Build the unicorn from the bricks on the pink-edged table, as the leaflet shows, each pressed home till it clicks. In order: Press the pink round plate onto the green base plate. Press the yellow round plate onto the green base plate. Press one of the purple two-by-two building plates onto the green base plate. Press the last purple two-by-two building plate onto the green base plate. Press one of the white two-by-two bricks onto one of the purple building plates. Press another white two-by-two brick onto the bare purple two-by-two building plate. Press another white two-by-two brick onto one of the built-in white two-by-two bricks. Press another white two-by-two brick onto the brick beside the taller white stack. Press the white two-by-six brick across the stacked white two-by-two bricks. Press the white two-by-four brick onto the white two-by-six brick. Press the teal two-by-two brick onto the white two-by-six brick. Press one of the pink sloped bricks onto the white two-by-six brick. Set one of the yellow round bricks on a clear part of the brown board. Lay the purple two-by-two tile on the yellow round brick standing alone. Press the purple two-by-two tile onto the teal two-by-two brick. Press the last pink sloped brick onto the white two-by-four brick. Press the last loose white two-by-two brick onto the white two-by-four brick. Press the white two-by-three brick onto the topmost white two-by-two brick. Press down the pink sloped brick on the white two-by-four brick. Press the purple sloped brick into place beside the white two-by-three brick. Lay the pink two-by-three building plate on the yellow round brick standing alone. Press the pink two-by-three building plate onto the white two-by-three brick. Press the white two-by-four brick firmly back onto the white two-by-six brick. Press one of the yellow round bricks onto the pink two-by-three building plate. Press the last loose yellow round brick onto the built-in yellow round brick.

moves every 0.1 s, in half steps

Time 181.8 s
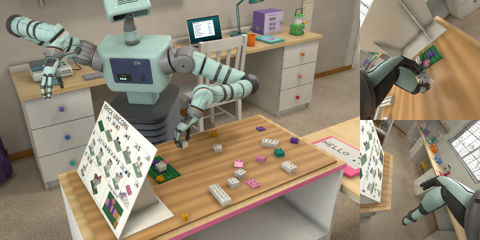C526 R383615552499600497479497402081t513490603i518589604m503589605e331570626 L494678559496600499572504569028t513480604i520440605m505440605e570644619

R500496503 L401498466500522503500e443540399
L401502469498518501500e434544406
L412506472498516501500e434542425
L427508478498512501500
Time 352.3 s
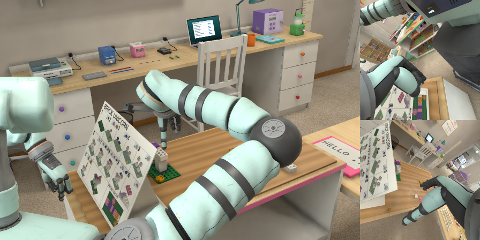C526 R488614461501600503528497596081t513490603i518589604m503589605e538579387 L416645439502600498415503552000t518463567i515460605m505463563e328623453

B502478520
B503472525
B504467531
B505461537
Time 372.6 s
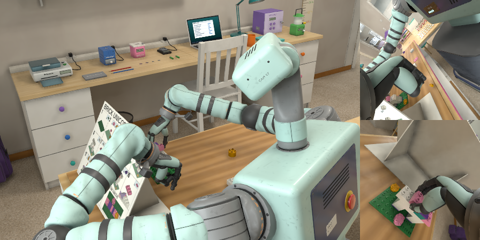C526 R474669538501600499414500449026t513520604i520558605m505558604e560637529 L488645445502600501416503446000t518463567i515460605m505463563e436623372

R502518499
Ri498488497
hold
hold
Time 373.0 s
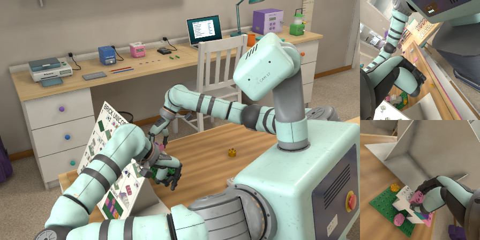C526 R474669538500600499414500449026t513519604i520558605m505558604e559637529 L488645445502600501416503446000t518463567i515460605m505463563e436623372

R503502500
R502490499
R499490498499504498500i498487496
R499494498497506497500
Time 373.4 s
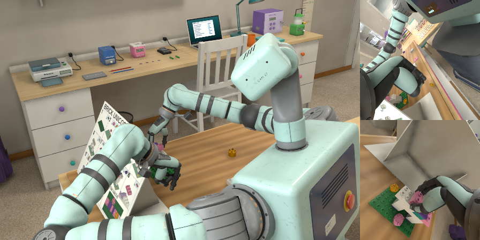C526 R473669538502600499414501449026t513520604i520558605m505558605e559637529 L487645446503600501416503446000t518463567i515460605m505463563e436623372

R500500497
R503506497
R502506499
hold
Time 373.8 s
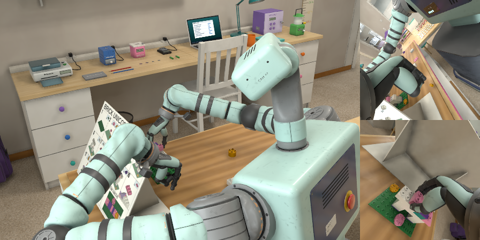C526 R473669538502600498413501451026t513520604i520558605m505558605e559637529 L488645445502600501416503446000t518463567i515460605m505463563e436623372

hold
R502504499t503528490i499486496m500487495
R502506499t503529489
R503508500
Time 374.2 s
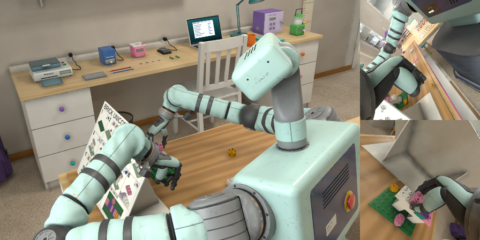C526 R473669538502600498413501451026t513520604i520558605m506558605e559637529 L488645445503600501416503446000t518463567i515460605m505463563e436623372

R503510500m499487495
R502514499
R502514499
R503514497
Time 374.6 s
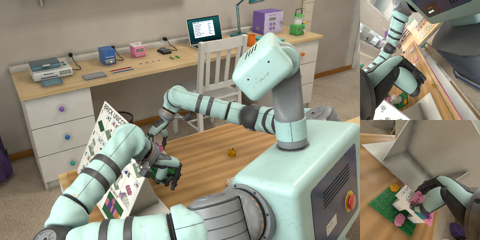C526 R473670538502600498413501451026t513520604i521558605m506558604e559637529 L488645445502600501416503446000t518463567i515460605m505463563e436623372

hold
R503514500500500497500
hold
hold
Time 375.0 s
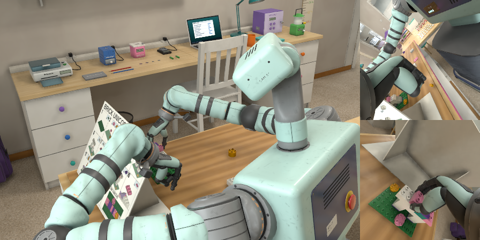C526 R473670538503600498413501451026t513520604i521558605m506558604e558637528 L488645445503600501416503446000t518463567i515460605m505463563e436623372

R502504499t502523493i498489497m499490497
R502498499t501508498i499496499m500497499
R502494499t500499500i500501500m500501500
R503492497t500499500
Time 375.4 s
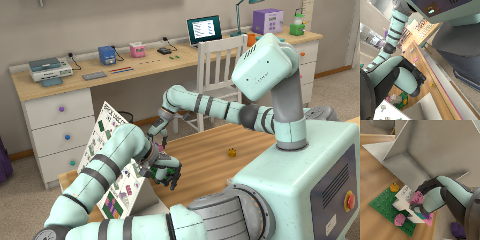C526 R473670538503600498413502451028t513518604i520559605m505559605e558637529 L487645445503600501416503446000t518463567i515460605m505463563e436623372

R503482497t500499500i500502500m500502500
R506472498t500499500i500502500m500502500
R518460493t500495500i500506500m500506500
R534456487501502502500t500496500i500503500m500504500
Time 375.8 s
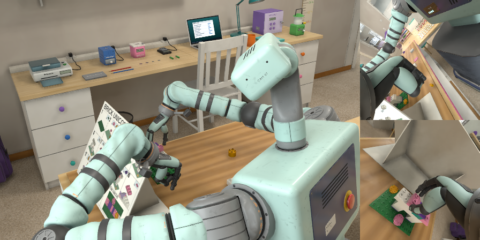C526 R474666537503600498413502451032t513516604i520561605m505561605e560635530 L488645445503600501416503446000t518463567i515460605m505463563e436623372

R563472476t500496500i500504500m500504500
R590492464498502501500
R601508459498504501500t500499500
R603516458498504501500
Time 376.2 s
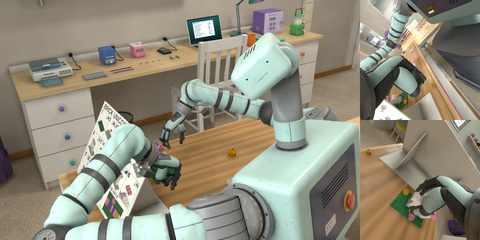C526 R491662530501600500412501453041t513512604i520566605m506566605e580637535 L488645445503600501416503446000t518463567i515460605m505463563e436623372

R601522459498504501500
R600528460497504500500e603520492
R599530459497506500500e602518485
R597534460498506501500
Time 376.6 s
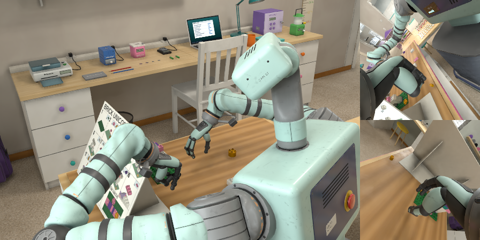C526 R513668522499600500410499457041t513512604i520566605m506566605e604641534 L488645445503600501416503446000t518463567i515460605m505463563e436623372

R597538460498504501500
R594538463498504501500
R584536466
R569534471e568502466
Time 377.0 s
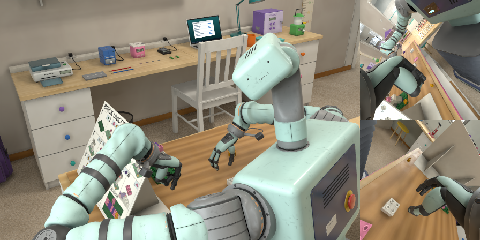C526 R533676514497600499408497460041t513512604i520566605m506566605e627640527 L488645445503600501416503446000t518463567i515460605m505463563e436623372

R544526481
R525518489499502498500
R510510494
R503502497
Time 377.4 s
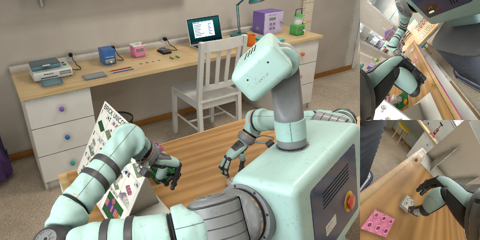C526 R539681511498600499408497461041t513512604i520566605m506566605e633641523 L488645446503600501416503446000t518463567i515460605m505463563e436623372

hold
hold
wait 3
R499498498
hold
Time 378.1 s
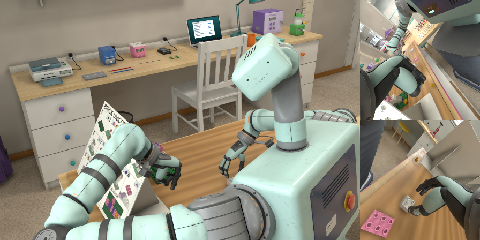C526 R539681511498600499408498461041t513512604i520566605m506566605e633641523 L488645445503600501416503446000t518463567i515460605m505463563e436623372

hold
hold
R502510499501498502500
R502522499
R502532499500498500500
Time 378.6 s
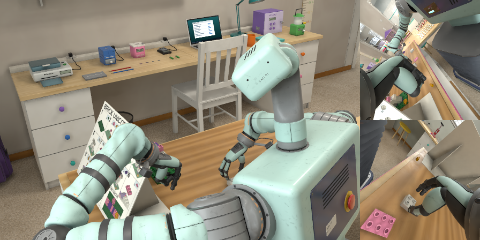C526 R539684511497600499408497460041t513512604i520566605m506566605e633643522 L488645445503600501416503446000t518463567i515460605m505463563e436623372

R502536499500496500500
R502528499
R502516499
R502506499
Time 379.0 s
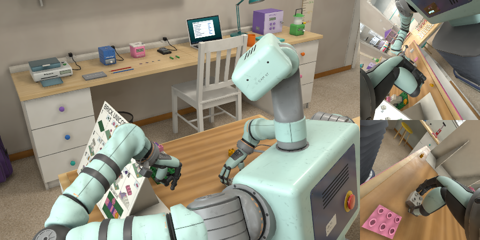C526 R539691511497600499409497458041t513512604i520566605m506566605e633647520 L488645445503600501416503446000t518463567i515460605m505463563e436623372

hold
hold
Rt500506500i500494500m500495500
R502498499t500511500i500490500m500490500
Rt500505500i499498500m500499500
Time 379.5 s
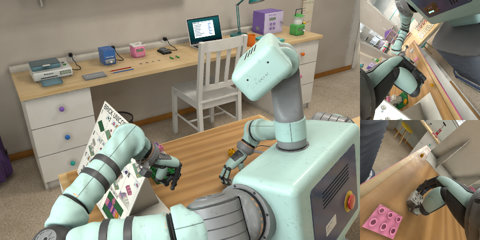C526 R539691511497600499409497458036t513515604i520563605m506563605e633648520 L488645445503600501416503446000t518463567i515460605m505463563e436623372

Rt500501500i500499500m500500501
Rt500502500i499498500m500499500
Rt500506499i500495499m500496499
Rm500496499
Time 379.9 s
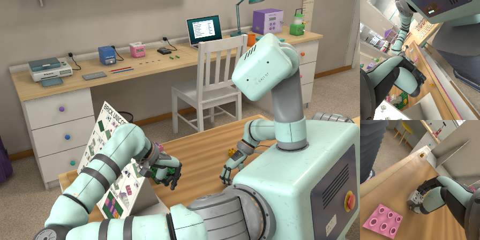C526 R539691511497600499409497458029t513518605i520559605m506560605e633648520 L488645445503600501416503446000t518463567i515460605m505463563e436623372

Rt501507498i500495499m500496499
R500494497
R500490497t501507499
R502482499
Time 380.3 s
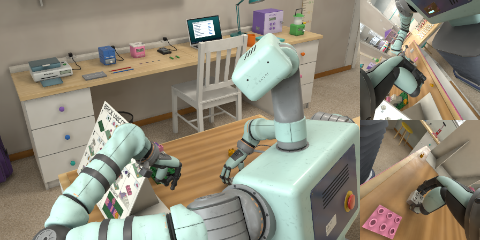C526 R539690511497600499409497458028t513518604i520559605m506559605e633647520 L488645445503600501416503446000t518463567i515460605m505463563e436623372

R502472499
R502462499
R500456497e498480510
R502462499
